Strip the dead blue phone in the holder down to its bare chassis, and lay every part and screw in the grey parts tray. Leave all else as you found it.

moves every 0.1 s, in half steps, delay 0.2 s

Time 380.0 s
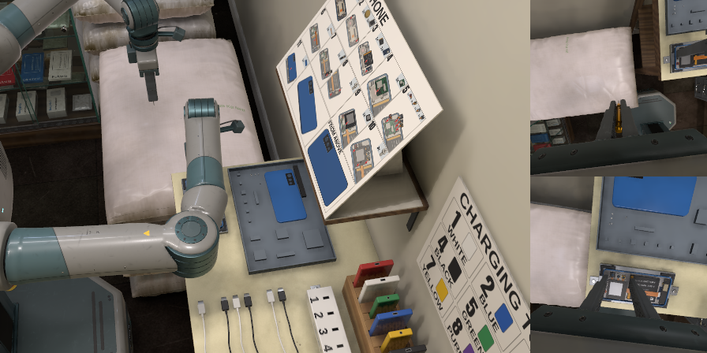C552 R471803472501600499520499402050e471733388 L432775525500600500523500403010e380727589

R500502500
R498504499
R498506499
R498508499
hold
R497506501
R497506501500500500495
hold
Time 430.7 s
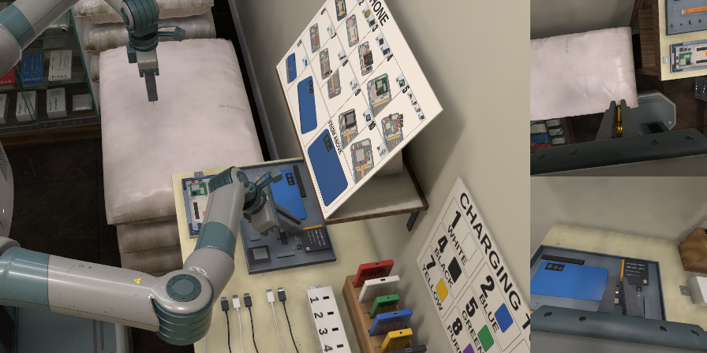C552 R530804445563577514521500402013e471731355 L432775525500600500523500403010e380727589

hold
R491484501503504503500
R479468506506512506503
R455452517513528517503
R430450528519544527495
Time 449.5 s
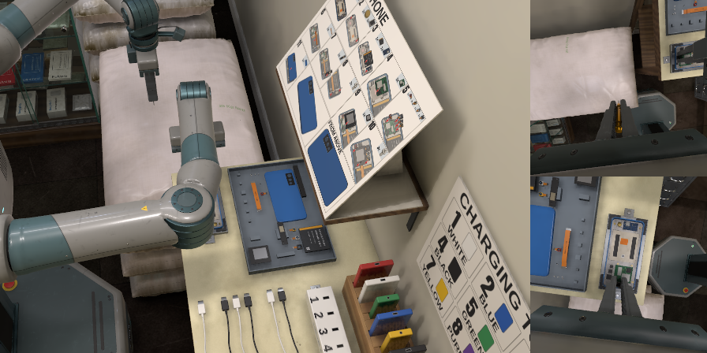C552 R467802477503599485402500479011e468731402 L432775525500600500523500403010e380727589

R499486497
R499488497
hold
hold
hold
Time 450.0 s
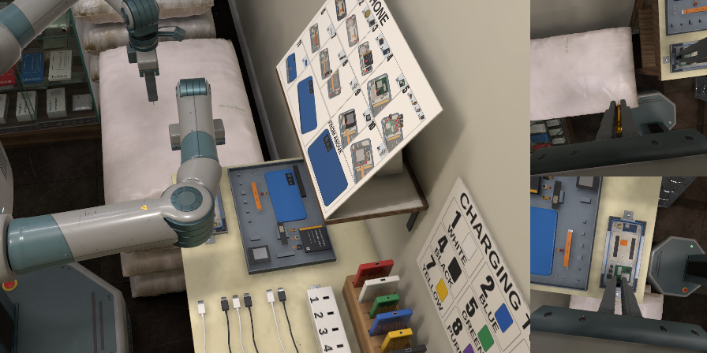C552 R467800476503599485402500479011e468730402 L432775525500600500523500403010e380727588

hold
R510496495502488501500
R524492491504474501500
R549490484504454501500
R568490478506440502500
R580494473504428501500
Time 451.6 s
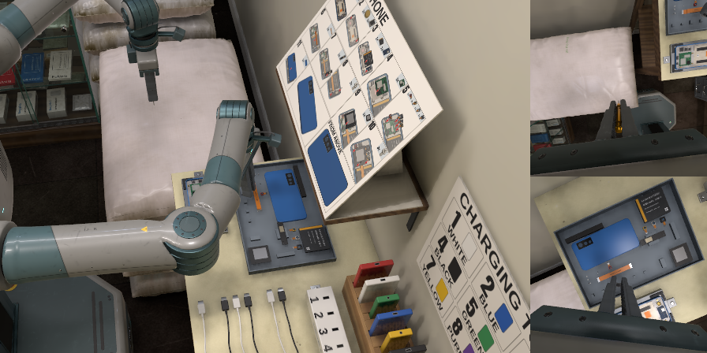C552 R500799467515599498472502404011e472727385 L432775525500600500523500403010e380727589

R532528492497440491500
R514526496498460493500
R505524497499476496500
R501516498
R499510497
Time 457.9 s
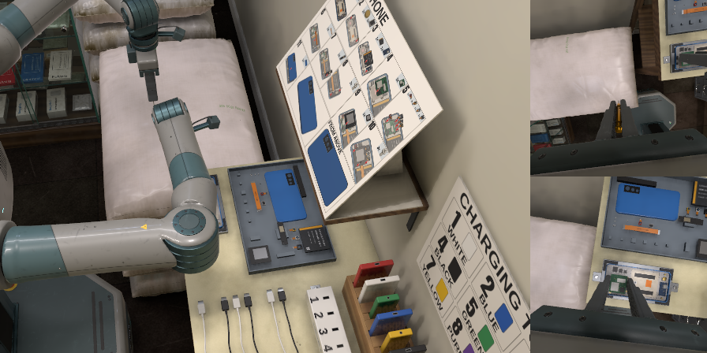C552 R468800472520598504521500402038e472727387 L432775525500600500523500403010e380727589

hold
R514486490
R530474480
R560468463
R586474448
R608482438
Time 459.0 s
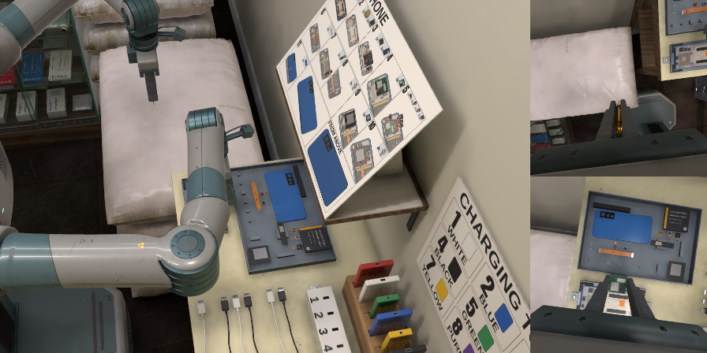C552 R487795462520598504521500402038e472724373 L432775525500600500523500403010e380727589

R586536450
R553552467
R523554482
R507542492
R501526496
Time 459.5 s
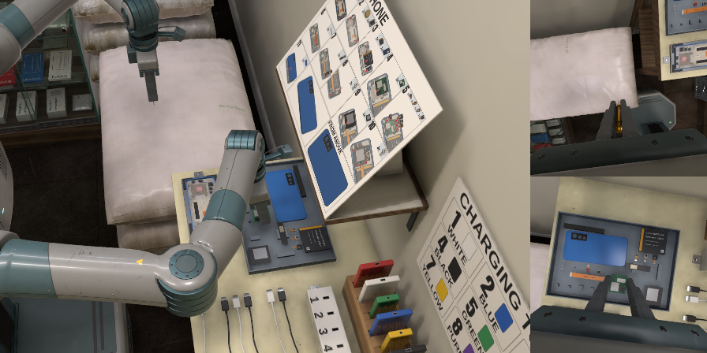C552 R509799450519598504521500402038e472727366 L432775525500600500523500403010e380727589

R499514497
hold
R499502497500500500514
R499500497500500500507
hold
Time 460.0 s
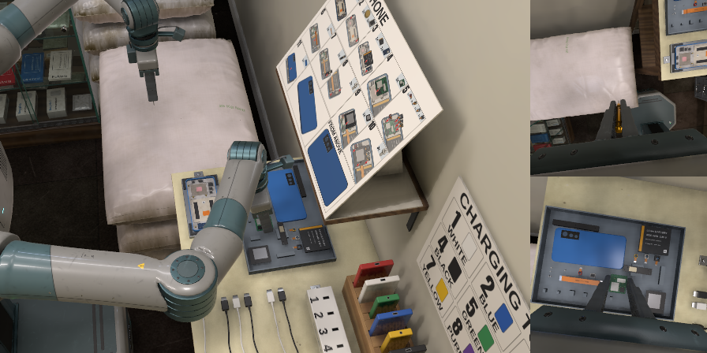C552 R510805449520598504521500402038e472730365 L432775525500600500523500403010e380727589

hold
hold
hold
R494482498502506501500
R486468498505516504469
R463454496509536511500
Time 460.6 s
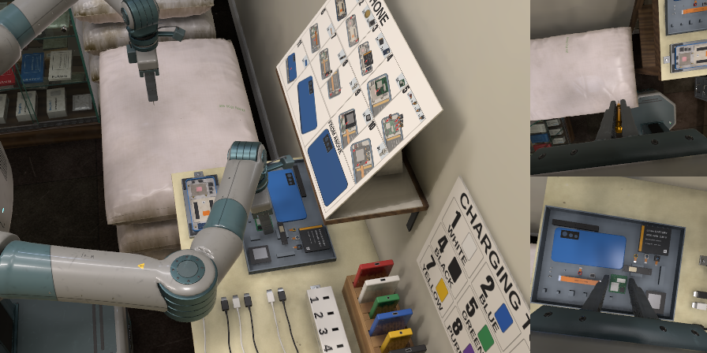C552 R510805449520598504521500402045e472730365 L432775525500600500523500403010e380727589

R437452494511556518500
R410464492511572525500
R391476492512582529500
R381488491509586530500
R377494490507586532500e497510476
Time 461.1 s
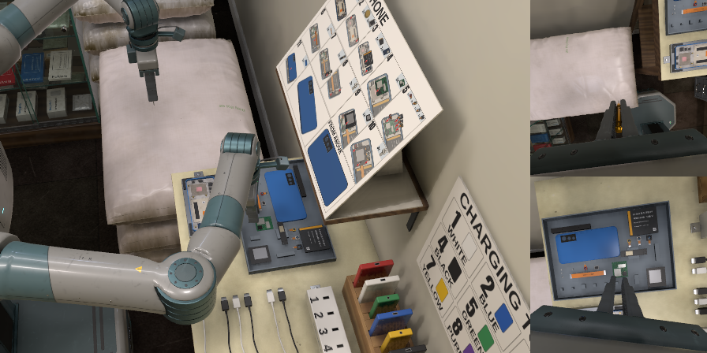C552 R500798449512599505490507401014e472728363 L432775525500600500523500403010e380727589

R388504489503582530500
R406512491501574528500
R435518492500556521500
R464520495499536515500
R482514496
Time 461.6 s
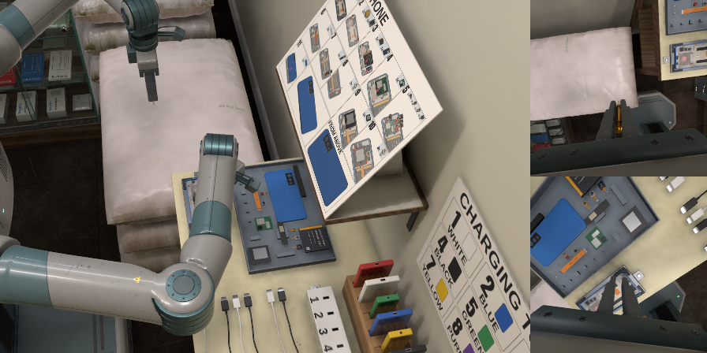C552 R479799448497600507438503421014e471730359 L432775525500600500523500403010e380727589

R492508498501508504500
hold
hold
hold
R501502498
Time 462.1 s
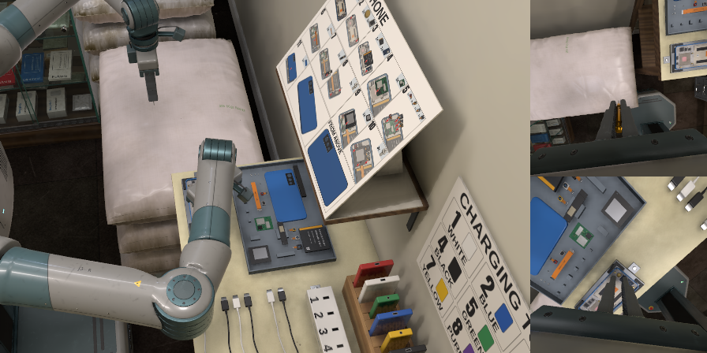C552 R476801447492599508429500429014e471733358 L432775525500600500523500403010e380727589

R500506500
R500510500
R498510499
hold
R499504497
hold
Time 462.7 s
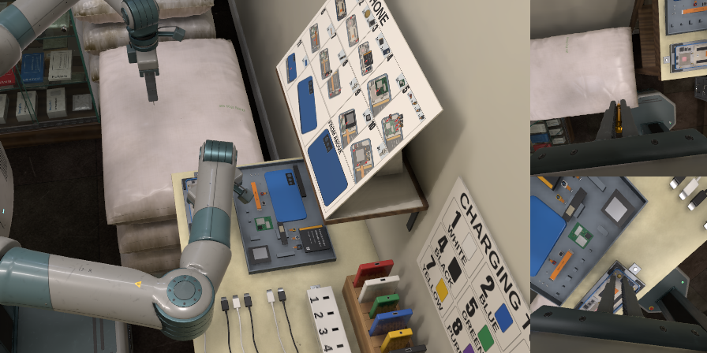C552 R476803448492599508429500429014e471733358 L432775525500600500523500403010e380727589

R499500497500500500495
hold
hold
R498500499
hold
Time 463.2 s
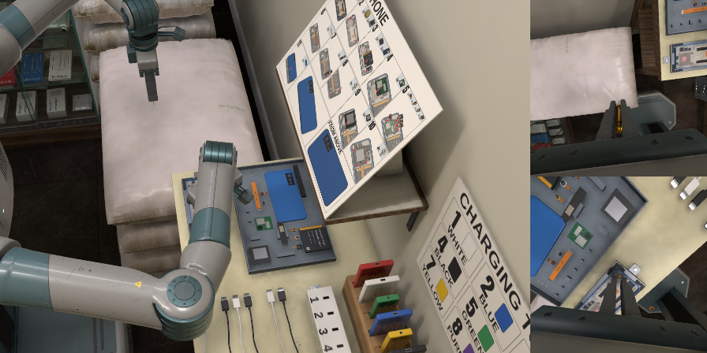C552 R476803447492599507429500429010e471734358 L432775525500600500523500403010e380727589

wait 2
R498498499
R499494497
R499488497
R499482497
R499480497
R499482497
R499484497
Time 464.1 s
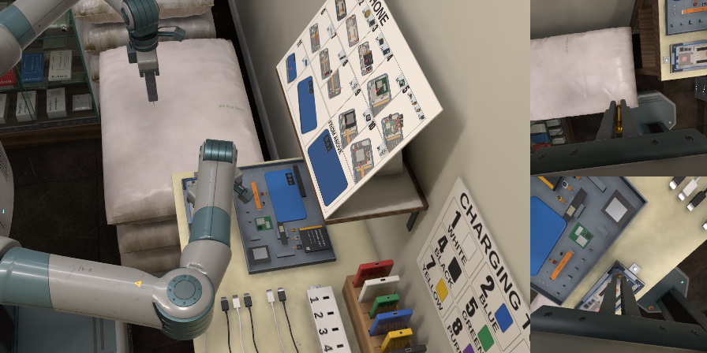C552 R476802448492599507429500429010e471733358 L432775525500600500523500403010e380727589

hold
hold
hold
hold
R522494490500512500500
R549490484500524500500
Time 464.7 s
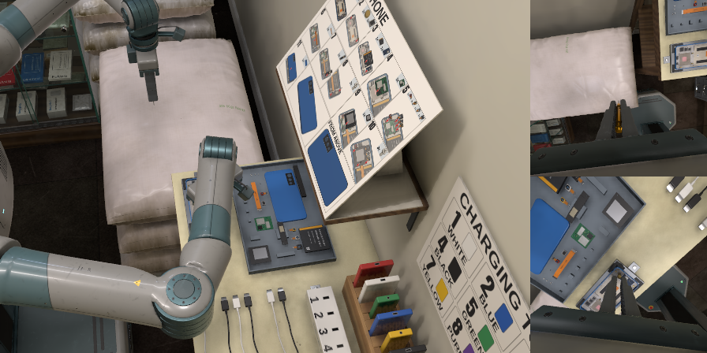C552 R476799447492599508429500429010e471732358 L432775525500600500523500403010e380727589

R588490476501538498500
R616494473501546498500
R635498466501554498500
R640502464500558500500
R622518466500558500500
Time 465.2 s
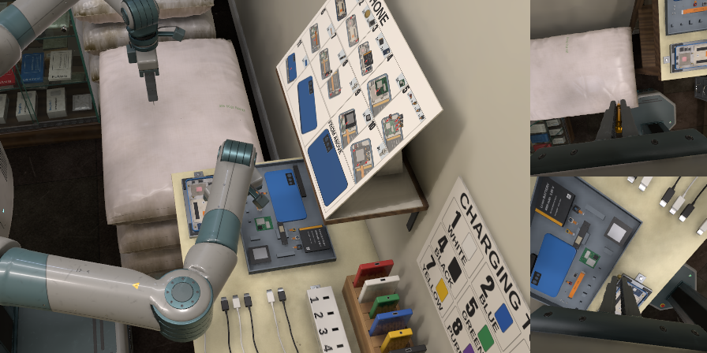C552 R487798445494599509419500442010e471731356 L432775525500600500523500403010e380727589

R597532473501552498500
R562538484501538498500
R532534492501524498500
R514524496
R503514497
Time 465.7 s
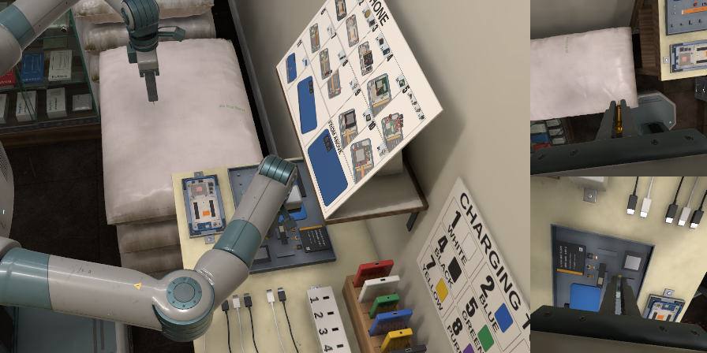C552 R510803439497599510403499476010e471733357 L432775525500600500523500403010e380727589

hold
R499502497501500498505
hold
hold
hold
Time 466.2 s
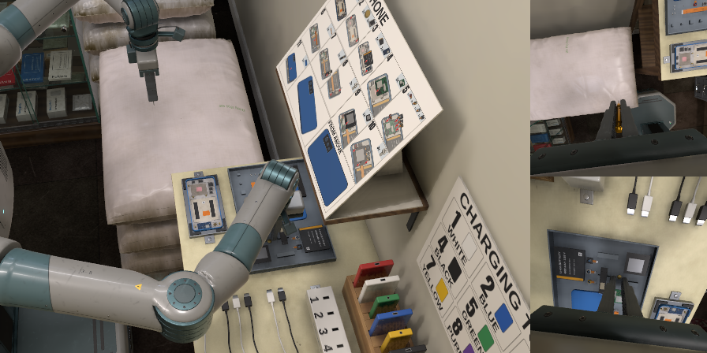C552 R511806439498599511402500479015e471735357 L432775525500600500523500403010e380727589

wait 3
R498498499
hold
hold
R491482501498500499500
R482466503498500499522
R455452510496500499500
R427450516494500498500
R398462522492500499500
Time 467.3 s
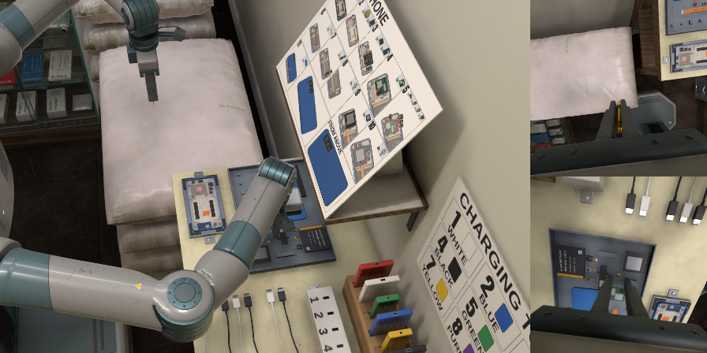C552 R510803439498599510402500479037e471734357 L432775525500600500523500403010e380727589

R380480526492500499500
R369492529490500499500e503484518
R365496528492500499500
R372500526492500499500
R386506522494500500500
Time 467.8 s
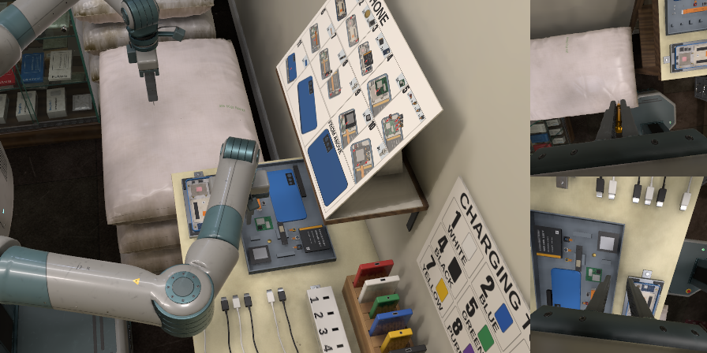C552 R490798445500600505402501479037e471730358 L432775525500600500523500403010e380727589

R417514515494500500500
R451518509
R475514505
hold
hold
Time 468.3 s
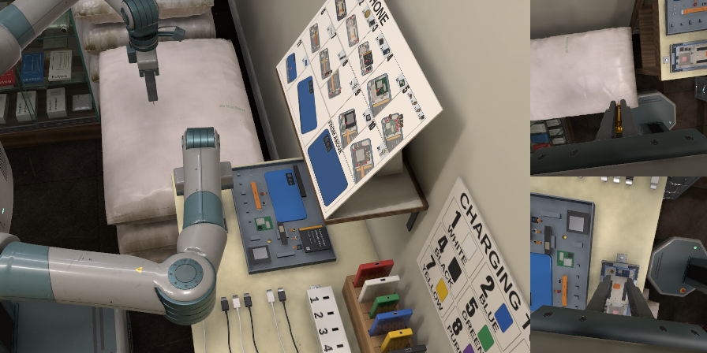C552 R472800449501600500402501479037e472729363 L432775525500600500523500403010e380727589

hold
hold
R499502497
R499506496
R497510495
R497510495
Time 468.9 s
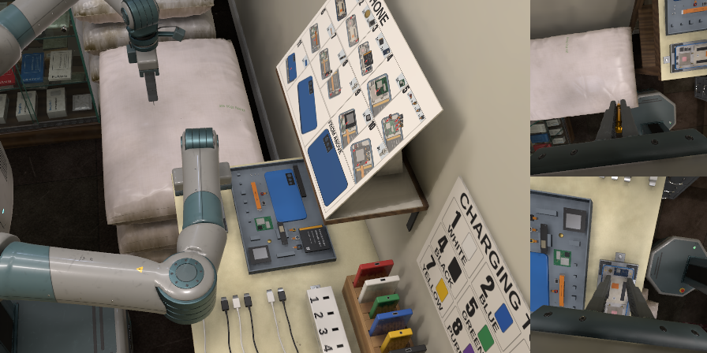C552 R472801449500600500402500479037e472730364 L432775525500600500523500403010e380727589

R497508495
hold
hold
hold
R495500496
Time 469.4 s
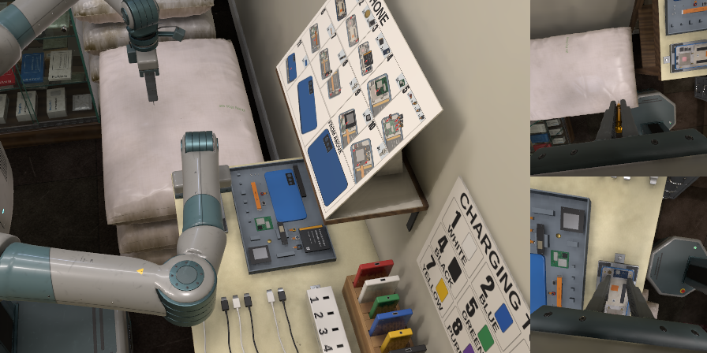C552 R471803448500600500402500479037e472731363 L432775525500600500523500403010e380727589

R491498495
hold
hold
R495502496
R495506496
hold
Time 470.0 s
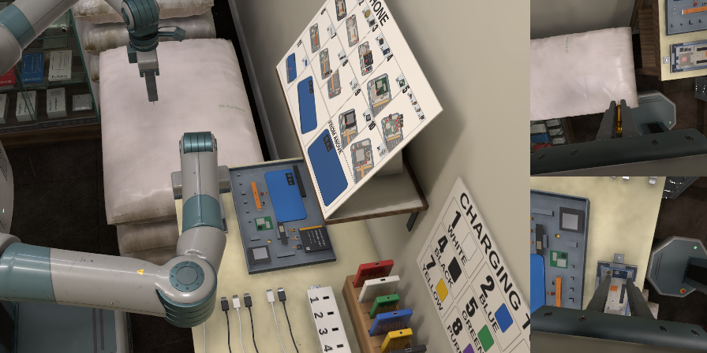C552 R471803448500600500402501479036e472731363 L432775525500600500523500403010e380727589

R497508497499500502497
hold
R498502499500500500497
hold
hold
hold
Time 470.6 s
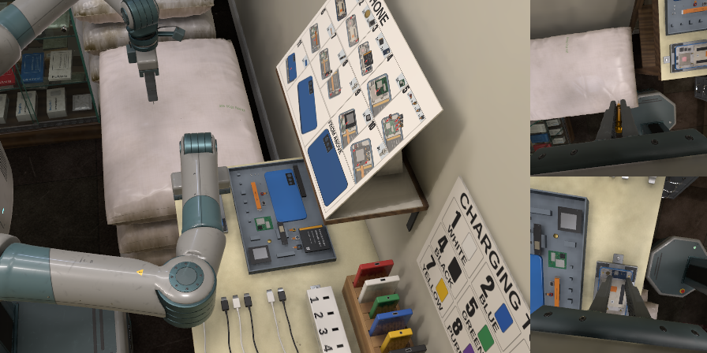C552 R471803448500600500402500479030e472732363 L432775525500600500523500403010e380727589

R498500499
R498496499
R498490499500500500503
R498484499
R499480497500500500497
R499480497
R499484497500500500496
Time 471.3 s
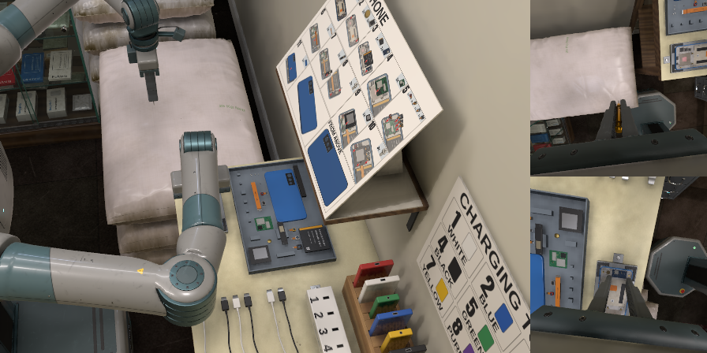C552 R471802448500600500402500479033e472731363 L432775525500600500523500403010e380727589

hold
hold
R498496499
hold
hold
R499498497
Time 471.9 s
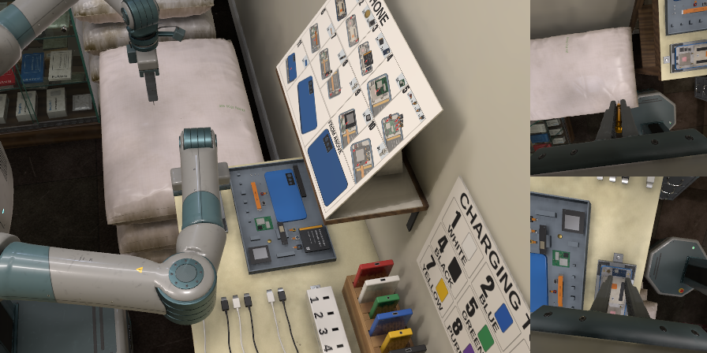C552 R471800448500600500402500479028e472729363 L432775525500600500523500403010e380727589

hold
hold
hold
R499498497502500501509
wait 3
R498500499
R501504498
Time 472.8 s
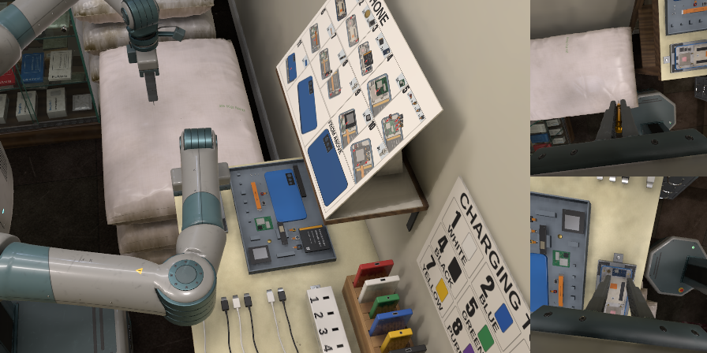C552 R471800448500600500402500479037e472730363 L432775525500600500523500403010e380727589

R501510498
R503512499
R503514499
R503510499
R503508497
hold
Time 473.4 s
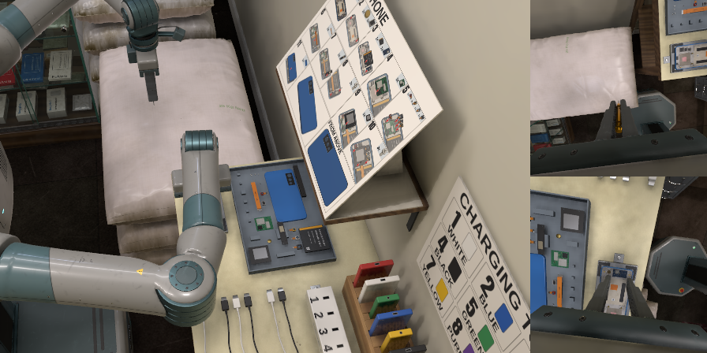C552 R471801448500600500402500479037e472731363 L432775525500600500523500403010e380727589

hold
R495500496
R490500497
hold
hold
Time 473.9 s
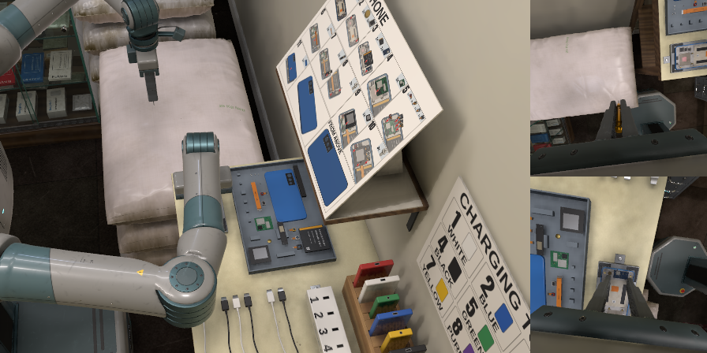C552 R472803448500600500402500479037e472731363 L432775525500600500523500403010e380727589

R496502499
R496506499
hold
hold
hold
R497504497500500500497
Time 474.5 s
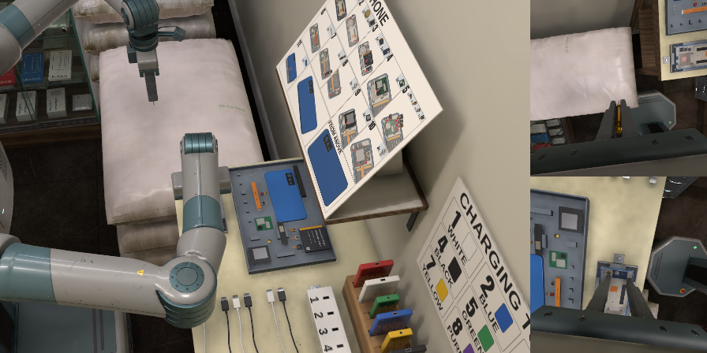C552 R471803448500600500402500479036e472732363 L432775525500600500523500403010e380727589

hold
R497504497500500500497
hold
R497504497500500500497
R497504497500500500497
R497504497500500500497
R497504497500500500497
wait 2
R499502497500500500497
R499500497
R499496497
R499492497
R499486497
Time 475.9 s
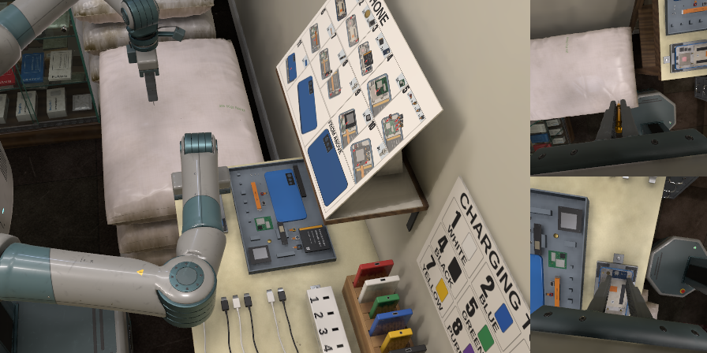C552 R471803448500600500402500479034e472732363 L432775525500600500523500403010e380727589

R499480497
R499480497
R499484497
R499488497
hold
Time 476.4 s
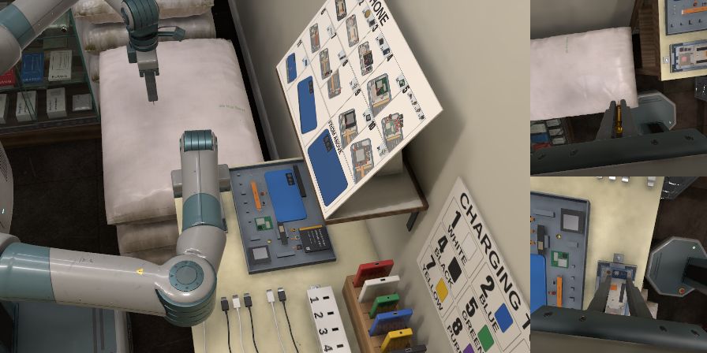C552 R471801448500600500402500479034e472731363 L432775525500600500523500403010e380727589

hold
hold
hold
R519492494
R544488489
R579486484
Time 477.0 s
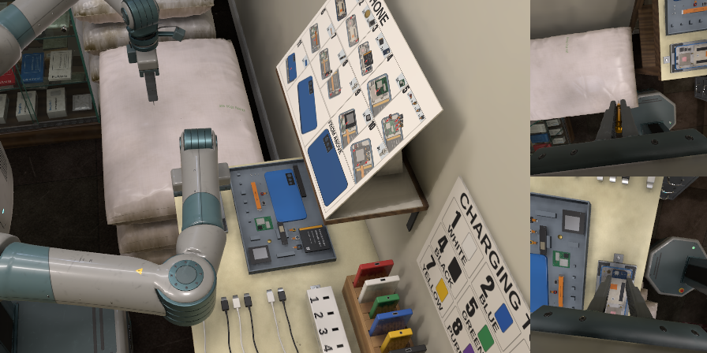C552 R471800448500600500402500479034e472730363 L432775525500600500523500403010e380727589

R608492478
R626496474
R631502471
R616514474
R590526481
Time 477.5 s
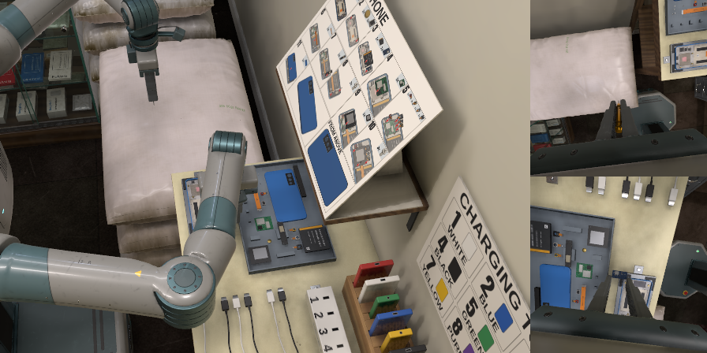C552 R489798445499600500402499479034e472729361 L432775525500600500523500403010e380727589

R556530489
R530528493
R512518495
R503512497
hold
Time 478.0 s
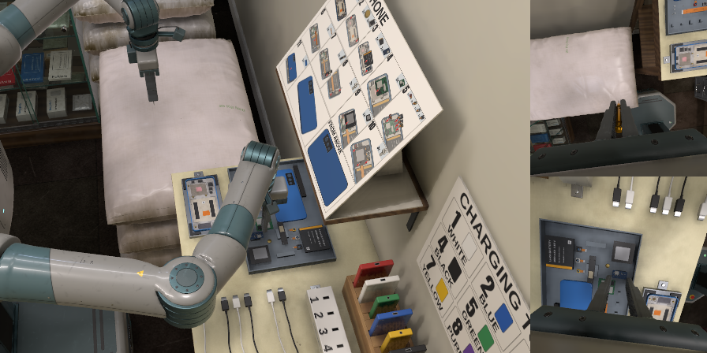C552 R503803442499600500402499479034e472731363 L432775525500600500523500403010e380727589

R499502497501500498505
hold
hold
hold
L504498482496500499500
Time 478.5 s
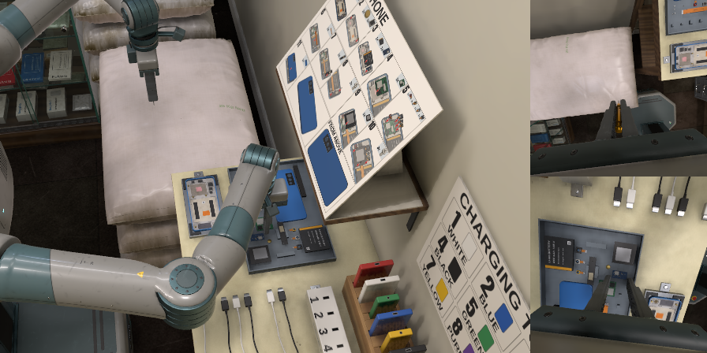C552 R504804442500600500402500479039e472732362 L432775525500600500523500403010e380727589

L510500461490500497500
L523500428480500496500
L537500399471500493500
L547498374463500490500
L554498360458500488500
L554500353455500490500
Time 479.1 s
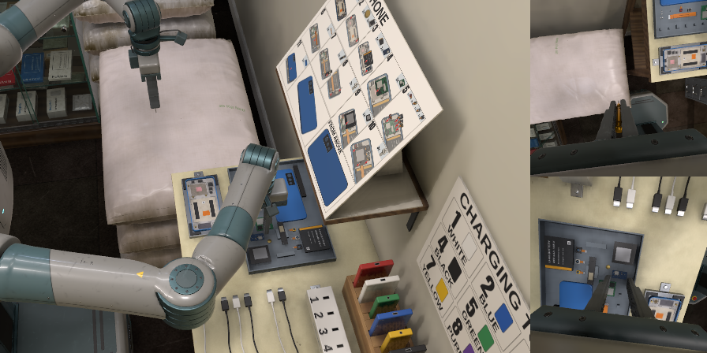C552 R503804442500600500402500479039e472732362 L435775517502600492523492403010e384729587

R496494499 L554502353453500489500e551542466
R494478500506500502500 L553502351453500489500
R487456502511500504480 L553502351454500487500
R468424502527498507500 L553502351454500487500
R448402500541498509500 L551502355454500487500
